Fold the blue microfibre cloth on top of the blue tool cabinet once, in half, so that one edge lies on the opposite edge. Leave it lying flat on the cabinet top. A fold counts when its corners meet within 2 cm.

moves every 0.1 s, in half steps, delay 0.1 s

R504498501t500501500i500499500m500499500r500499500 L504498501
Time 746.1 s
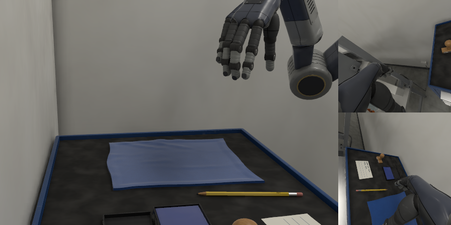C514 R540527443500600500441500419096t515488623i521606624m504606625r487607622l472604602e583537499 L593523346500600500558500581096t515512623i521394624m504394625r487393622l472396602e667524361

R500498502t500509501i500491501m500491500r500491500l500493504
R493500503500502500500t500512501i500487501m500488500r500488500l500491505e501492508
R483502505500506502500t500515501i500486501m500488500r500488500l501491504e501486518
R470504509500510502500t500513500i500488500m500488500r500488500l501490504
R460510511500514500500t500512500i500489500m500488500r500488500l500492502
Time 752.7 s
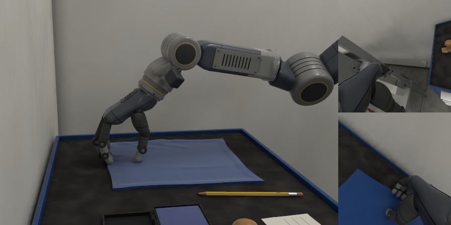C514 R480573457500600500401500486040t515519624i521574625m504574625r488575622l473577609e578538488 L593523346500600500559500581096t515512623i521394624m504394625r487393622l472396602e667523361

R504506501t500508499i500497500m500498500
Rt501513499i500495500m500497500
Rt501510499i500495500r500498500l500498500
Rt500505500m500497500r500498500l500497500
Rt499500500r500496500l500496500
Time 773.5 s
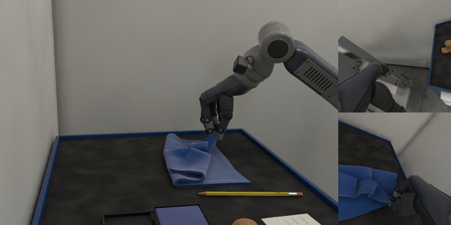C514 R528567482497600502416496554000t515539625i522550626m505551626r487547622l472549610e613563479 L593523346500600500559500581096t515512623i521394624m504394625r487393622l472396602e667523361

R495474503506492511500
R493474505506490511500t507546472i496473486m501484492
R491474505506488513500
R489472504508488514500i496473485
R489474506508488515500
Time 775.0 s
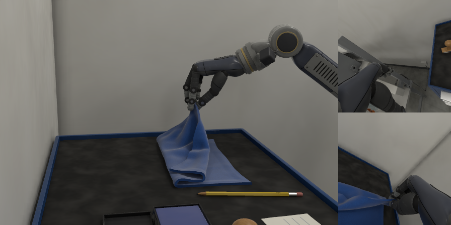C514 R516553488460591506410459514000t514541625i522551626m503551627r487547622l472549610e621565479 L593523346500600500559500581096t515512623i521394624m504394625r487393622l472396602e667523361

R499496504499496504500
hold
hold
hold
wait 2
R508502501501496504500
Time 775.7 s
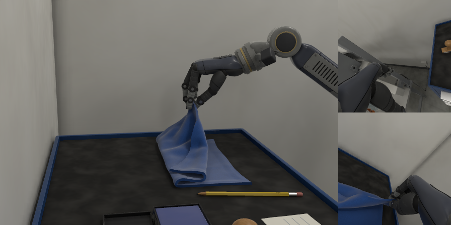C514 R515553489458590505410457512000t514541625i522551626m503551627r487547622l472549610e621565479 L593523346500600500559500581096t515512623i521394624m504394625r487393622l472396602e667523361

R512506502501494506500
R513508504501492508500
R513508504500492510500e527506472
R515512507500490512500
R517514505500488514500
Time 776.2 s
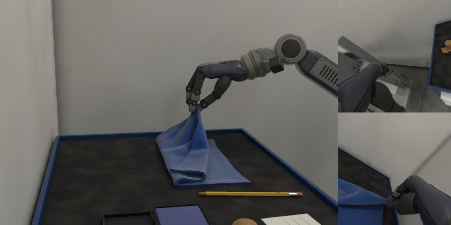C514 R517555489451587503413451505000t514541625i522551626m503551627r487547622l472549610e627566475 L593523346500600500559500581096t515512623i521394624m504394625r487393622l472396602e667523361

R519516509500490514500
R519518507500490514500
R517520507500488512500
R517520507500488512500
R517522507500490512500
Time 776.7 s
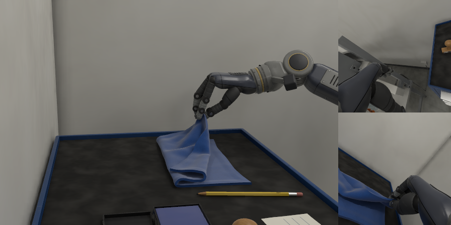C514 R521560491440580496420440496000t514541625i522552626m503551627r487547622l472549610e636567466 L593523346500600500559500581096t515512623i521394624m504394625r487393622l472396602e667523361

R515524507498490512500
R513524506498492510500
R513522506499494508500
R513522506499494506500
R509520506499496504500
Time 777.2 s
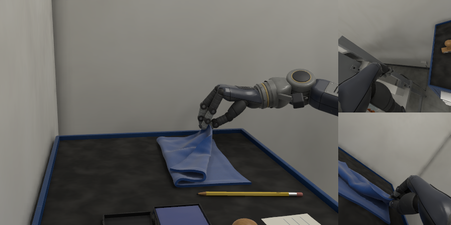C514 R524567492434574491426433491000t514541625i522551626m503551627r487547622l472549610e639567462 L593523346500600500559500581096t515512623i521394624m504394625r487393622l472396602e667523361

R507518505499498504500
R508514503
hold
R504500501
hold
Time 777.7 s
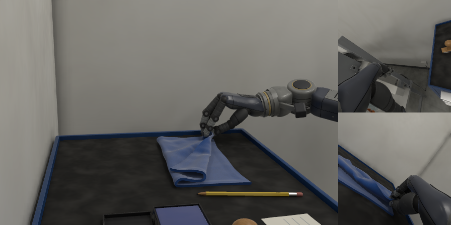C514 R525570493433573490427432490000t514542624i522552626m503551627r487547622l472549610e640567461 L593523346500600500559500581096t515512623i521394624m504394625r487393622l472396602e667523361

hold
R500494500t507540476i496475487m502487492r500502500l500502500
R496490499t503519490i498492495m501500496r500509500l499509501
R496488499t501492499i499512500m500512498r499519501l499519501
R498488500t500481500i499518500m500517499r500522501l500521500
R504490499t501478501i499518499m500517499r500513500l501513499
R508492499t500486501i500510499m500510500r501506499l502507499
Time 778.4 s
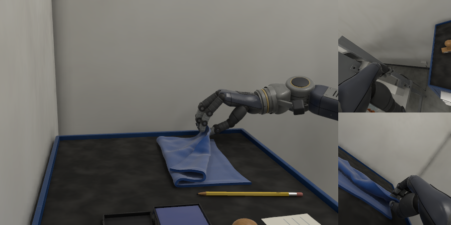C514 R524568493433573490427432490019t515531624i521565626m504565625r487568623l471569610e639567462 L593523346500600500559500581096t515512623i521394624m504394625r487393622l472396602e667523361

R516494503500500498500t500496500m500503500
R522496504501500496500i500499500
R524494502501500494500t500501500
R524490502501500492500
R524486502502498490500
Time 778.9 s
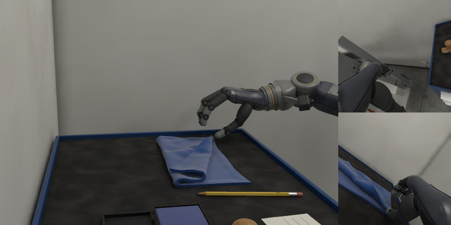C514 R528567493435576491425435490033t515523624i521570625m504571625r488571622l473573609e641566461 L593523346500600500559500581096t515512623i521394624m504394625r487393622l472396602e667523361

R520482501502498488500
R514476498503500484500
R507472493503500482500
R500468490503500480500
R496468489504500478500e458502531
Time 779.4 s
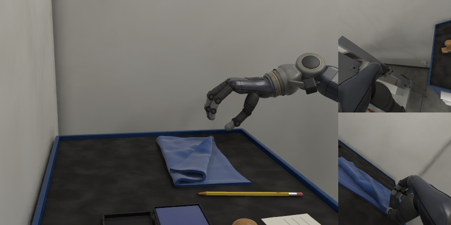C514 R532561492446584492417446488032t515523624i521570625m504571625r488571622l473573609e637567465 L593523346500600500559500581096t515512623i521394624m504394625r487393622l472396602e667523361

R494472489501500480500
R492474486500500486500
R497484495501500492500
hold
R504498501500500500500
